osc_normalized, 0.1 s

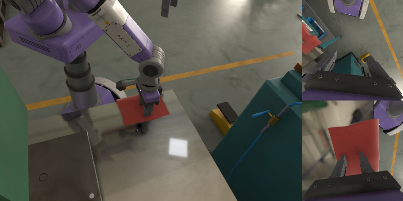R 503 -220 15, -3 3 -100, -71 71 4, 40. L 429 135 219, 0 0 -100, 0 100 0, 94. Camera 656 -646 607, -19 61 -77, 91 41 10

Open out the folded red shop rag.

[0.044, -0.056, -0.001, -0.008, -0.012, 0.001, 0.15, 0.000, 0.000, 0.000, 0.000, 0.000, 0.000, -1.00]
